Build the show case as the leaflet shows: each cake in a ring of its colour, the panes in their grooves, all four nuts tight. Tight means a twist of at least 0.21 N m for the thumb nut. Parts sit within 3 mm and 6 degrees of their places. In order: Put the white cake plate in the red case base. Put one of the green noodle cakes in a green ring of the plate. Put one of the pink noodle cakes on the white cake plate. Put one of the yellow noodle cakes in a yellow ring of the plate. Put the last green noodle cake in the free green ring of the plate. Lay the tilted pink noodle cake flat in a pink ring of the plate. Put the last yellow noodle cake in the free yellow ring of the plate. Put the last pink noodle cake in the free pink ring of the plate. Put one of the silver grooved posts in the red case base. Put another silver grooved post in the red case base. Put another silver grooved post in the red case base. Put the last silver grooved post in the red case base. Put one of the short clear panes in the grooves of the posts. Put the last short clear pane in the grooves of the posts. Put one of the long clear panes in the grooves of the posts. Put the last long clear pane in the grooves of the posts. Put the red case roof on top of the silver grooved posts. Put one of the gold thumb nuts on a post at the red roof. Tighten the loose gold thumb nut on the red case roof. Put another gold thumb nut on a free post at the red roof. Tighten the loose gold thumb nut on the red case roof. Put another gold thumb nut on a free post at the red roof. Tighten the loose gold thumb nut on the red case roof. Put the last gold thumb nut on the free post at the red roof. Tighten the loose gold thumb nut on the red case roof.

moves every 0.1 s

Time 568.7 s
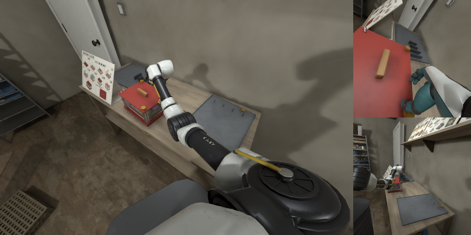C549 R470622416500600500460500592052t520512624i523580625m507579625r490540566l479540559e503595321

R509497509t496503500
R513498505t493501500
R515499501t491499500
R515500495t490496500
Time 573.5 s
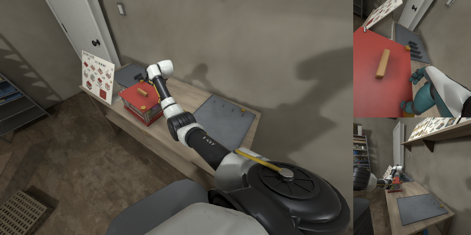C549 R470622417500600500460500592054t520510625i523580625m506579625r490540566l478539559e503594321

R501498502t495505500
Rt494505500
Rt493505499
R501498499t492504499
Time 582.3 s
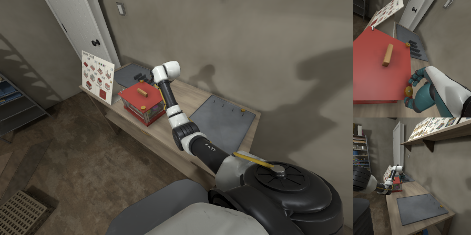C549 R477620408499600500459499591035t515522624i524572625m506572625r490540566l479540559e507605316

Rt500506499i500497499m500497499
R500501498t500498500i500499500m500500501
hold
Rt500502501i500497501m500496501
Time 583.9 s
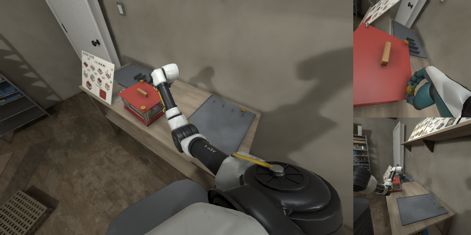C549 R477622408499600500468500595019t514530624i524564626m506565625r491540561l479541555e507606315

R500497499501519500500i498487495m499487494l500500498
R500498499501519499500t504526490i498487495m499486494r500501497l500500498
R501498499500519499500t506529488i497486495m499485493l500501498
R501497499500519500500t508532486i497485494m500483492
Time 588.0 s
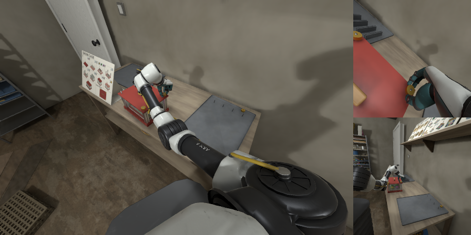C549 R478622408499600500549500587024t514528624i525566625m507567625r490543556l478542551e494598314

Rt501491500i500509500m500509500r500500503l500500502
R499498499t500493500i499509500m500505500r500498506l501498505
Rt500496500i499504500m500502500r500499504l500499503
R499497499i499500500r500498505l501498505
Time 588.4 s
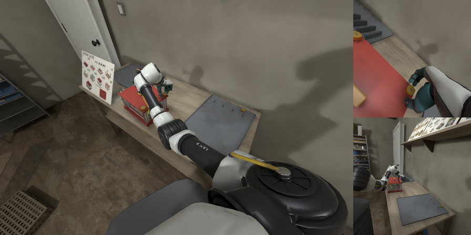C549 R478622408499600500549500587038t515520624i524574625m507573626r490542561l478540555e494597314

R501486498500503500500t500501500i500498500r500499504l500499504
R505474498r500498503
R520476499500503499500i500499500r500500502
R539488500501504498500r500500502
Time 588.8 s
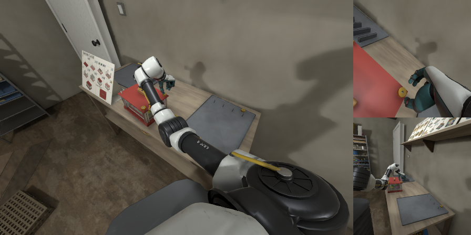C549 R483615408500600500553500585036t515521624i524572625m507573625r490540565l478539559e495596316

R552500501501504499500
R557505500500504499500
R557508499500503499500
R555509498501503499500t500499500i500501500
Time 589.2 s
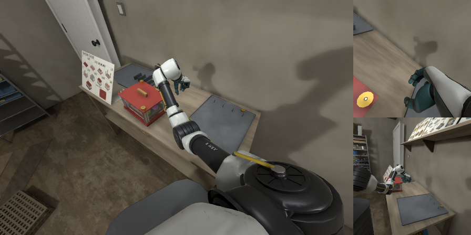C549 R506618408501600501557498582036t515521624i524572625m507573625r490540566l478539559e508604317

R554510497501502499500
R554509498501503499500
R556510499
R557511499501503499500
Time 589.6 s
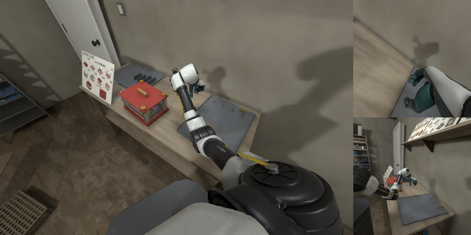C549 R529623408502600502560497580037t515521624i524573625m507573625r490540566l478539559e525611317

R557512498501503499500
R558512498501504499500
R558511498501503499500
R556510499502503499500
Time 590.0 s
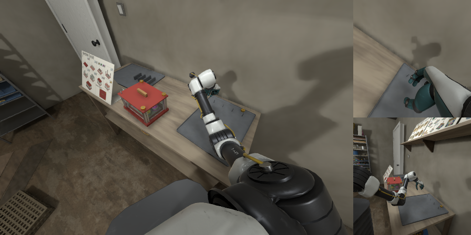C549 R550628408503600503563495577037t515521624i524573625m507573625r490540566l478539559e546613314

R555510499502503499500
R555510499502504499500
R556510499502503499500
R556509498501503499500
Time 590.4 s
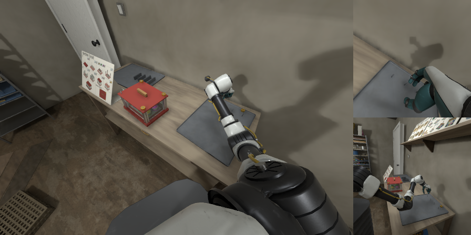C549 R576633408505600505567493574037t515521624i524573625m507573625r490540566l478539559e564610310

R557509498501503499500
R558509498501502499500
R556509497502502499500
R556509495501502499500
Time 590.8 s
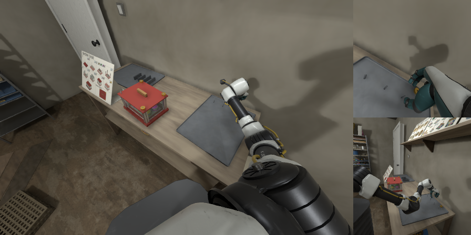C549 R597638408506600506569491572037t515520624i524573625m507573625r490540566l478539559e579604306

R554510495501502499500
R552511495501502499500
R541513496501502499500
R526512497
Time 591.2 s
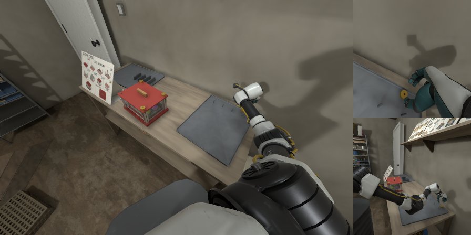C549 R619644406507600507571490570037t515520624i524573625m507573625r490540566l478539559e585599305

R511507498501501499500
hold
hold
hold
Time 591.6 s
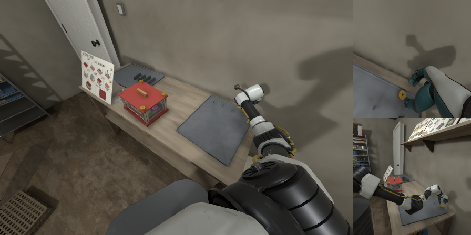C549 R621645406507599507571489569037t515520624i524573625m507573625r490540566l478539559e584599305

R499510499500499500500t500501500i500499500
R498521499m500499500
R497526498500499500500
R498522498
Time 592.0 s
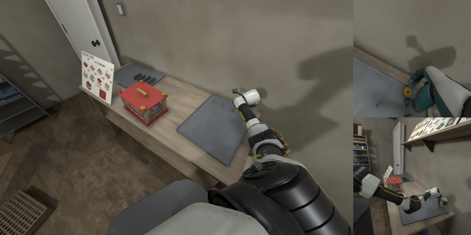C549 R621654406507599507570490570036t515521624i524572625m507572625r490540566l478539559e581602306

R499513497
hold
Rm500501501
Rt500505500i500495500m500496500
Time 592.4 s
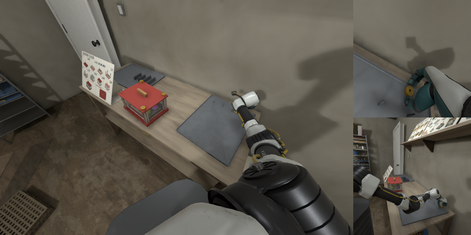C549 R621656406508599508570489570036t515521624i524572625m507572625r490540566l478539559e579603306

hold
Ri500495500m500495500
Rt500504500i500495500
Rt500504500i500495500m500496500
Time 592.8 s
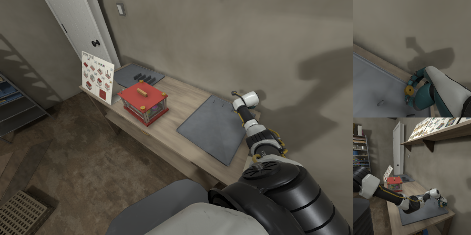C549 R621656406508599508570489570026t515527624i524567626m507569625r490540566l478539559e579603306

Rt500504500i500499499m500496500
Rt500501500i500500499m500501500
R498501498t500503499i499495499m499500500r500500499
Rt500506498i499493499m499499499r500500497l501500498
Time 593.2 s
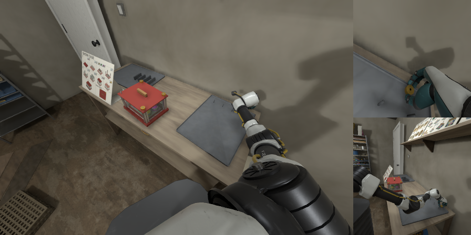C549 R621656406508599508570489570024t515529624i524568626m506568625r490540566l478539559e579603306

hold
Rr500500497l501500497
Rt501504499r500500497
Rr500500497l500500498
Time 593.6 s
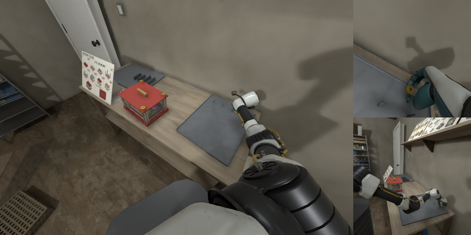C549 R621656407508599508570489570022t515530624i524567626m506567624r490540562l479539556e579603306

Ri499493499r500500497l500500498
R495500497r500500497l500500498
R489498497
R483498498r500501498l500501498
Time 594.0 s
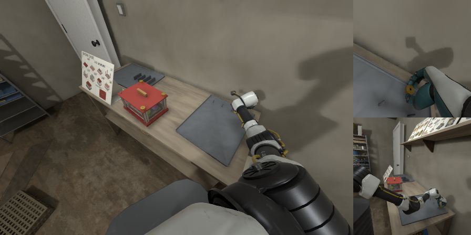C549 R619656406508599508570489570022t515530624i524567626m506567624r490540559l479540554e579603306

R480498498
R483498498t500502500i500496499m500499500l500501500
Rt500501500i500501500m500500501r500499501l500499501
Rt500498500i500503500m500502500l500499501
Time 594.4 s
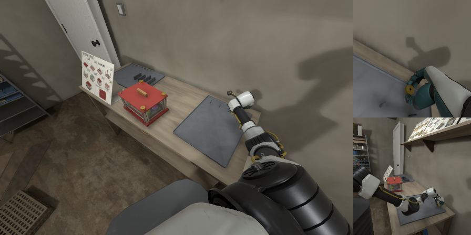C549 R614656406508599508570489570023t515530624i524568626m506568625r490540559l478540553e579605304

Rt500496500i500504500m500505500
Rt500495500i500505500
Rm500502500
Ri500503500m500499500
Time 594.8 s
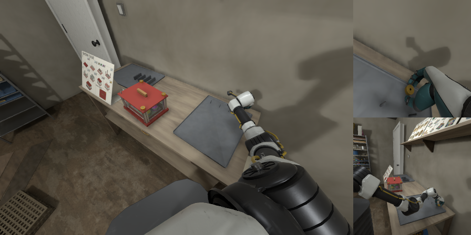C549 R614656406507599507570489570032t515525624i524573626m506572625r490540559l478539554e579605304

R499498499m500498500
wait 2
Rt500503500i500492499m501496500r500500507l501500506
Rm501497501
Ri500492500m500497501
